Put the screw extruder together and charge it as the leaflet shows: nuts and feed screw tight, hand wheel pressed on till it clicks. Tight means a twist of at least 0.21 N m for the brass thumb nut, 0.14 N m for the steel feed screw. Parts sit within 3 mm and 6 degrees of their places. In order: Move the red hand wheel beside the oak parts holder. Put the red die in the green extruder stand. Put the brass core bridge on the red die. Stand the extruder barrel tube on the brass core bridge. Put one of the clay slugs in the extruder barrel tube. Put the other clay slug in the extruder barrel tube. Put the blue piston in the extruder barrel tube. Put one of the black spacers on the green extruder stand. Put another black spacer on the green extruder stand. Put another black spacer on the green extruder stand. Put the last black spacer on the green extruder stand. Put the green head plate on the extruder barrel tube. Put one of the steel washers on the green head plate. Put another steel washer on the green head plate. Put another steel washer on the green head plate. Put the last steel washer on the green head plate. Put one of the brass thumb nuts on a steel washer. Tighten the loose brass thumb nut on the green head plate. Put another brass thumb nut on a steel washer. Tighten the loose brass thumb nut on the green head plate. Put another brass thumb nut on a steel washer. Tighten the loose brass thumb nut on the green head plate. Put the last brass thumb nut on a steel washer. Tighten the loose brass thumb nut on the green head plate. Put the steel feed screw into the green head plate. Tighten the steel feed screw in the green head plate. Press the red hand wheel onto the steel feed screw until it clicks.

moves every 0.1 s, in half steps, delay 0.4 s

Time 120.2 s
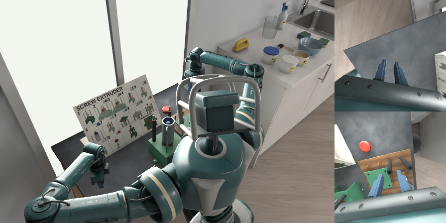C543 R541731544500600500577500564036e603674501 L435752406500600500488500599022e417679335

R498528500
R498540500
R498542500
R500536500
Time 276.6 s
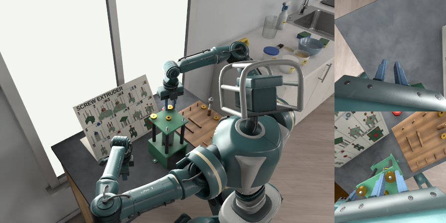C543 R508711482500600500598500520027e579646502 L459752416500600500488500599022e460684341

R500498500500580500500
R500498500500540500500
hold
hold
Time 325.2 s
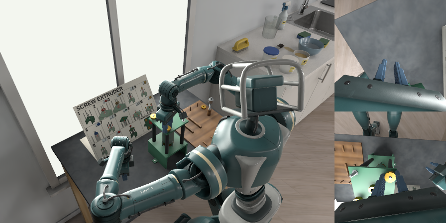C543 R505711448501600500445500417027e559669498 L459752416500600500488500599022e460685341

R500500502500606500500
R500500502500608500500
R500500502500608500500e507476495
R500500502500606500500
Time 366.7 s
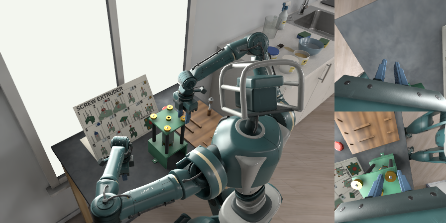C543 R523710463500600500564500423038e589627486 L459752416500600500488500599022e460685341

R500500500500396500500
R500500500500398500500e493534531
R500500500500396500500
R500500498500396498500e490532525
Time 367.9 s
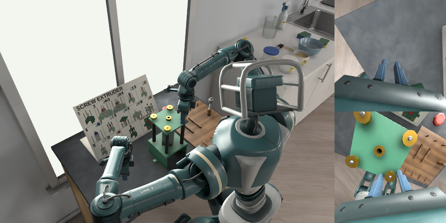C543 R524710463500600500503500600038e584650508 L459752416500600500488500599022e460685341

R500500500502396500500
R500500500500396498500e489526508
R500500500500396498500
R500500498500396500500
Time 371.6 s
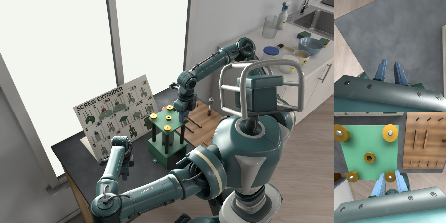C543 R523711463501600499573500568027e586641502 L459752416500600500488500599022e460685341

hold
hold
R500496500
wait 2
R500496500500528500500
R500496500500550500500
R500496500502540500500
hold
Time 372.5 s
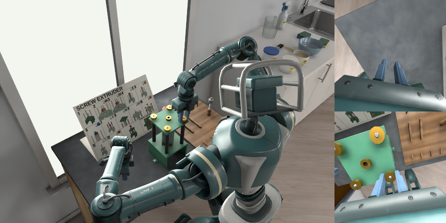C543 R524711463501600499579500561027e586641502 L459752416500600500488500599022e460685341

hold
hold
R500498500500502500514
R500498500500502500510
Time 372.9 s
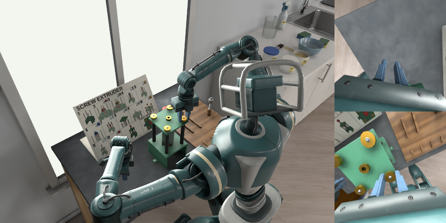C543 R524711463501600500591499541028e586639500 L459752416500600500488500599022e460685341

hold
hold
R502486500
R502462500
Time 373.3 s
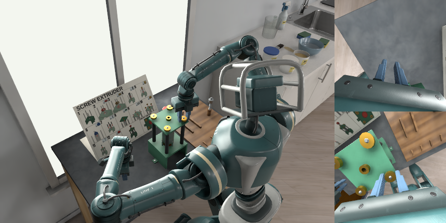C543 R523710463501600500592499540038e586639500 L459752416500600500488500599022e460685341

R512458516500496500504e526488504
R529476547500490500500e547498524
R545498574500484500500e562516542
R551518585500478500500e569530551
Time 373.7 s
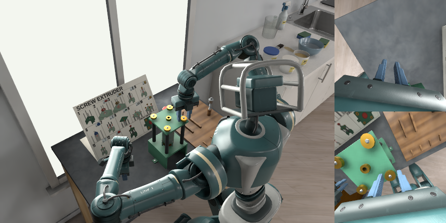C543 R524706463501600500592499539038e587638500 L459752416500600500488500599022e460685341

R551530585500474500500e569536551
R551534585500472500500e568540545
R553534585500470498500
R553534585502468498500
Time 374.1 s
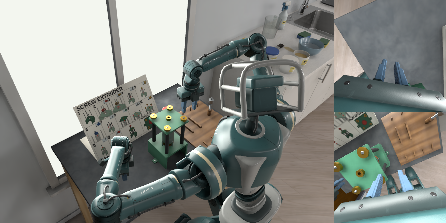C543 R531704475500600500588500548042e596639505 L459752416500600500488500599022e460685341

R551534585502468500500
R553534585500468500500e568544521
R553536585500468498500e565542514
R551534585502468498500e559540509
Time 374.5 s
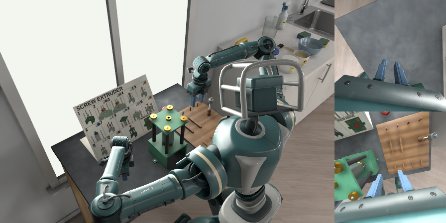C543 R542712493500600499575500566042e611648515 L459752416500600500488500599022e460685341

R551534585502468498500
R551534585500472500500
R550538581500476500500
R545540574502480500500
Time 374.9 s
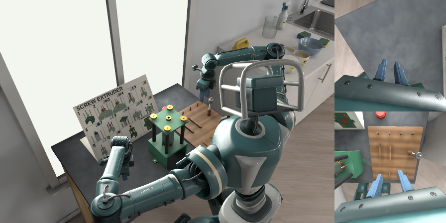C543 R554719512500600500557500582042e626658520 L459752416500600500488500599022e460685341

R534542554502486498500
R518542529502492498500e510510500
R506532511e502504500
R502514502500498500500
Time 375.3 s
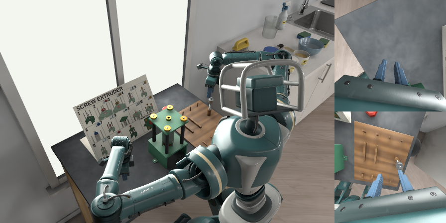C543 R566728532499600499538501593042e640669521 L459752416500600500488500599022e460685341

hold
hold
hold
hold
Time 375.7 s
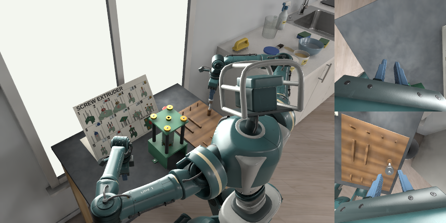C543 R568735535500600500534500594042e641671521 L459752416500600500488500599022e460685341

hold
R498502500
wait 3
R500512498500492500500
R498524498500484500500
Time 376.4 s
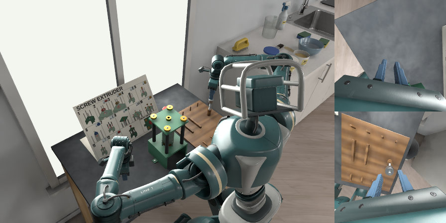C543 R568735535500600500534500594042e641672521 L459752416500600500488500599022e460685341

R500534498500484500500
R498536498500486500500
R500534498500492500500
R500526500
R500514500
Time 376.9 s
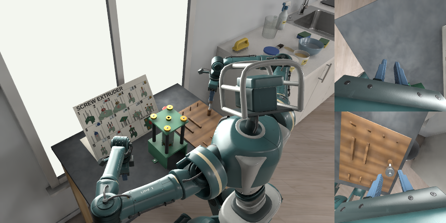C543 R568739535500600500527500596042e641673522 L459752416500600500488500599022e460685341

hold
hold
R500500500500500500460
R500500500500500500460
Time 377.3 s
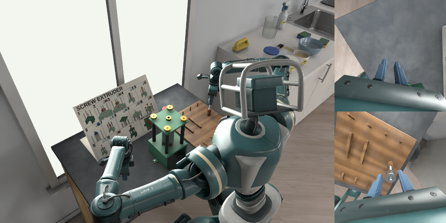C543 R568745535500600500522500598042e640675522 L459752416500600500488500599022e460685341

R500500500500500500460
hold
hold
hold
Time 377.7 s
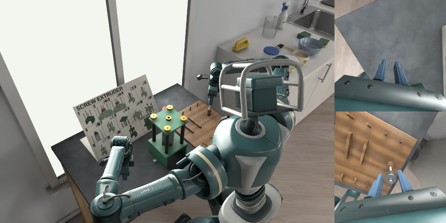C543 R568745535500600500522500598031e640675522 L459752416500600500488500599022e460685341

R500496500
R500476500
R500450500
R500428500e505476493
R500420500e501470492
R500428500e501474492
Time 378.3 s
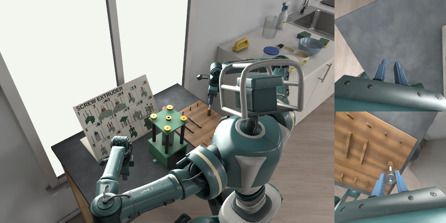C543 R568745535500600500522500598027e641675522 L459752416500600500488500599022e460685341

R500446498
R500470498
hold
hold
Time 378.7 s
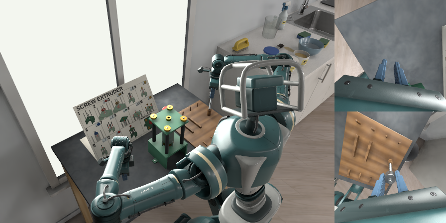C543 R568730535500600500522500598027e642669521 L459752416500600500488500599022e460685341

hold
hold
R495476495500496500500
R484454483500488500500
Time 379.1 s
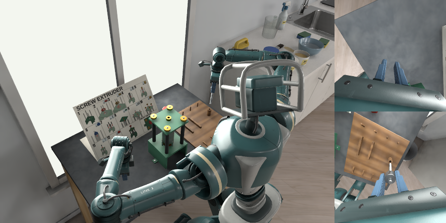C543 R568724535500600500522500598027e642668520 L459752416500600500488500599022e460685341

R465446462500474500500
R450448444500460500500
R442450432500448498500e447460500
R439452428500440500500e440458497
R439456428500434500500e438466496
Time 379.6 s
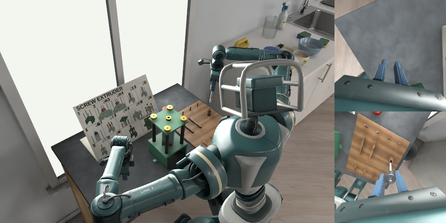C543 R565718532500600500515500599027e638665520 L459752416500600500488500599022e460685341

R438458429500430500500e434474496
R440458432500428500500e433474491
R442460434500428500500e433476489
R444460434500428500500e431478485
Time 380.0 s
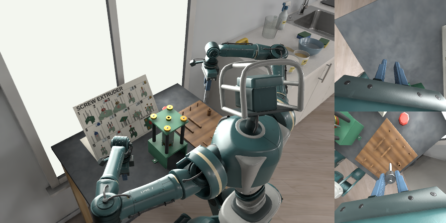C543 R553707517500600500475500597027e626657520 L459752416500600500488500599022e460685341

R444462434500428500500e430482483
R444460434500428500500e428484479
R444460434500428500500e427484474
R440458432500428500500e424486468
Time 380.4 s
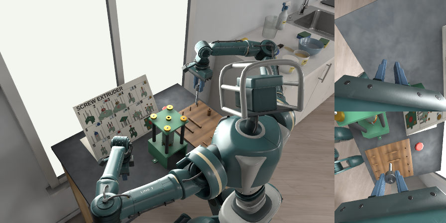C543 R540698503501600500428500569027e610652517 L459752416500600500488500599022e460685341

R438458429500430500500e421486461
R439458428500436500500e422486453
R439460428500440500500e423486447
R440466432500448500500e430490444
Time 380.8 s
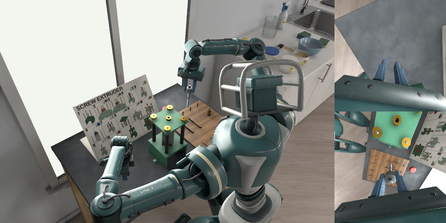C543 R527690488501600500402500521027e594648512 L459752416500600500488500599022e460685341

R445476439500460500500e438494446
R464500458500476500500
R481518479500488502500
R493518493
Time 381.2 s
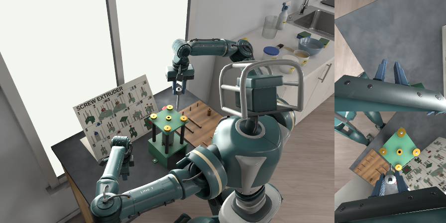C543 R514681473501600500404501473027e577646500 L459752416500600500488500599022e460684341

hold
hold
hold
R502504502
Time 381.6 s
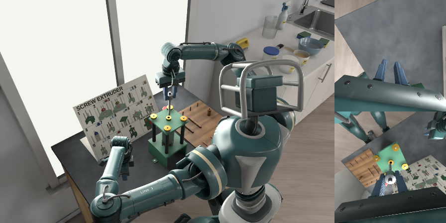C543 R506681465500600500409500458027e571647496 L459752416500600500488500599022e460685341

R502508500
R502510500
R502510500
R500510500
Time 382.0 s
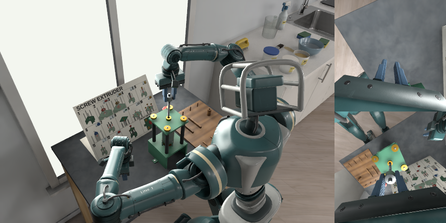C543 R506682465500600500409500458027e571647496 L459752416500600500488500599022e460685341

R500508500
hold
hold
hold
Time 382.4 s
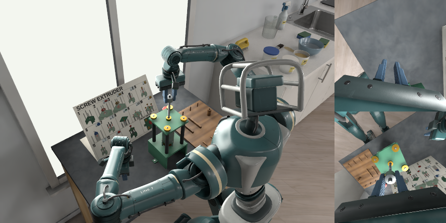C543 R507684465500600500409500458027e571648498 L459752416500600500488500599022e460685341

R500508500
R500516500
R500520500
R500518500502506500500
R500510500500544500500e507490497
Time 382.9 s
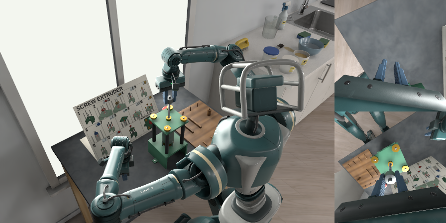C543 R507685465500600500409500458027e571649498 L459752416500600500488500599022e460685341

R502502500500584500500e512476490
R502502500500600500500
R502502500500604502500e512476488
R504502501500606502500
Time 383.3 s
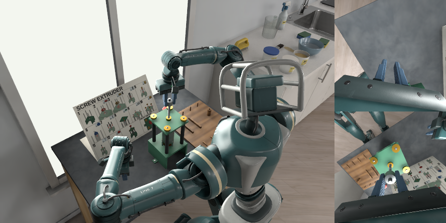C543 R507689465500600501409500460027e571650499 L459752416500600500488500599022e460685341

R504500501500606502500e515472484
R504500501500606502500
R504500501502606502500e513472480
R504500501502606500500
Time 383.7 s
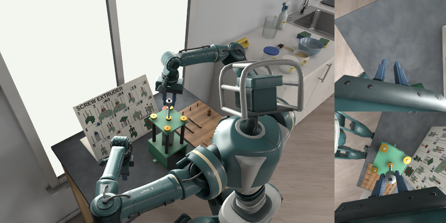C543 R507689465500600501407500537027e574644496 L459752416500600500488500599022e460685341

R504500499502606500500e512470476
R504500499500606500500
R504500499500606502500e513470472
R504500499502606502500
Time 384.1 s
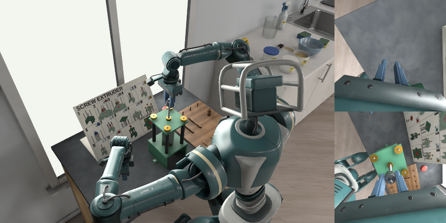C543 R507689465500600500461500592027e576638492 L459752416500600500488500599022e460685341

R504500499500604500500e505486483
R504500499500604500500e501496494
R504500499500606500500e500498498
R504500499500606500500e500500500
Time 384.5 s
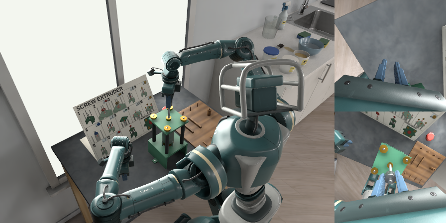C543 R507690465500600500539500592027e579632486 L459753416500600500488500599022e460685341

R504500499500606502500e500502502
R502500498500606502500
R502500498500606502500e503496496
R502500498500604502500
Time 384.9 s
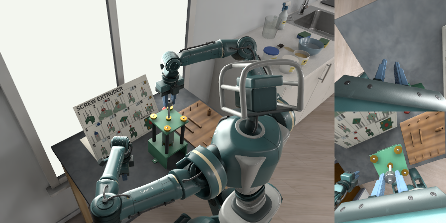C543 R507690465500600501593499537027e579632485 L459752416500600500488500599022e460685341

R502500498499598504500
R502500498500562502500
R502500498500522502500
hold
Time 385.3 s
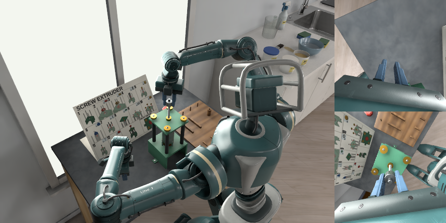C543 R507690465501600501595500469027e578632485 L459752416500600500488500599022e460685341

hold
R502500498502500500514
R502500498502500500511
hold
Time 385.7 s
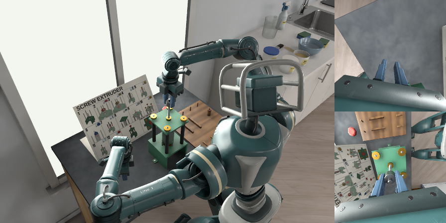C543 R507690465500600500570500429027e579630483 L459752416500600500488500599022e460685341

hold
R500502500500476500500e499502504
R500500500500434498500
R500500500500406498500e493522529
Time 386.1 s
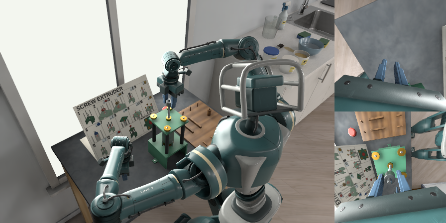C543 R507690464500600501570501429038e579630482 L459752416500600500488500599022e460685341

R500500502500398498500
R500500500500396498500e492524527
R500500500500396498500
R500500500500396498500e490526525
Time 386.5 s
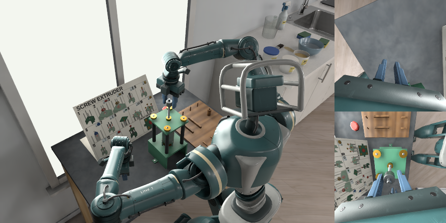C543 R507690464500600501585500447038e579631484 L459752416500600500488500599022e460685341

R500502500500396498500
R500500500500396498500e491524519
R500500500500396498500
R500500500500398498500
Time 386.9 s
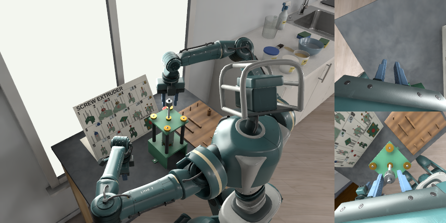C543 R507690465500600501595500531038e577638492 L459752416500600500488500599022e460685341

R500502500500398498500e490524515
R500502500500396498500
R500500500500396498500
R500500500500396498500e488522510
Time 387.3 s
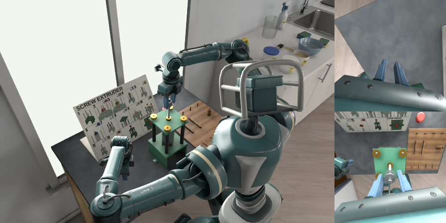C543 R507690465500600501545499589038e574644496 L459752416500600500488500599022e460685341

R500500500500396498500
R500500498502396498500
R500500500500396498500e491520507
R500500500500396498500
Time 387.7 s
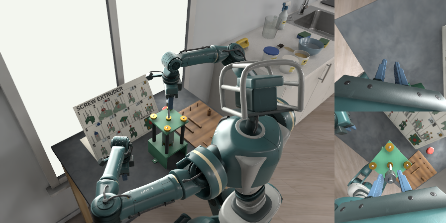C543 R507690465500600500469500595038e572649499 L459752416500600500488500599022e460685341

R500500500500396500500e500500500
R500502500500396498500
R500500500500396498500e500500500
R500500500500396500500e500494498
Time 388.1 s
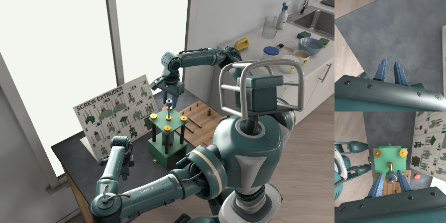C543 R507690465501600501411500545038e570654501 L459752416500600500488500599022e460685341

R500500500500398500500e502500500
R500500500500396498500e502498498
R500500500500396498500
R500500500500396500500e502496500
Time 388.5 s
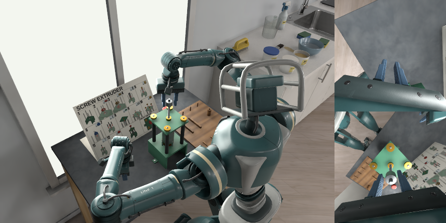C543 R507690465501600501405501469038e570653500 L459752416500600500488500599022e460685341

R500500500500396500500e502494500
R500498500500420500500
R500500500500462500500
R500502500500490500500
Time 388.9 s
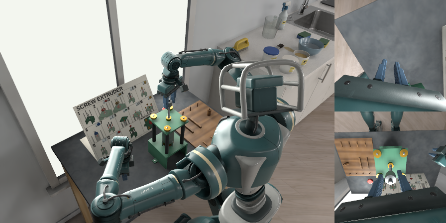C543 R507690465501600500455501411038e570654500 L459752416500600500488500599022e460685341

R500500500
R500500500500500500462
hold
hold
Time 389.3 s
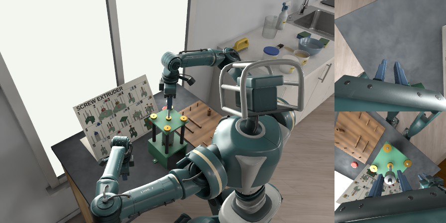C543 R507690465500600500500500400038e570654501 L459752416500600500488500599022e460684341

hold
hold
hold
R500500500500524500500
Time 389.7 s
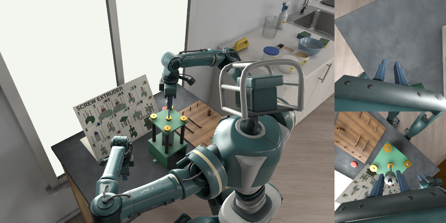C543 R507690465500600500500500400028e570654501 L459752416500600500488500599022e460684341

R500500500500566500500e507482493
R500500500500594500500
R500500500500604502500e512474490
R500500500500604502500
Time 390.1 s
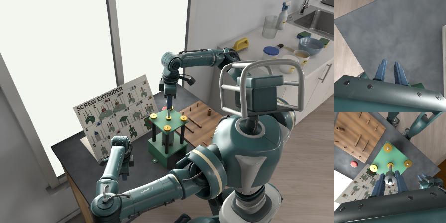C543 R507690465500600500493500400027e570654501 L459752416500600500488500599022e460684341

R500500500502604502500
R500500502500604502500e510474487
R500500502500604502500
R502500502500604502500e512474486
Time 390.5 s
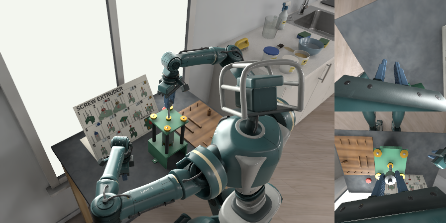C543 R507690465500600500434500425027e571650499 L459752416500600500488500599022e460685341

R502500502500604502500
R502500502502604502500e511472483
R502500502502604502500
R504500503502602502500e514472478
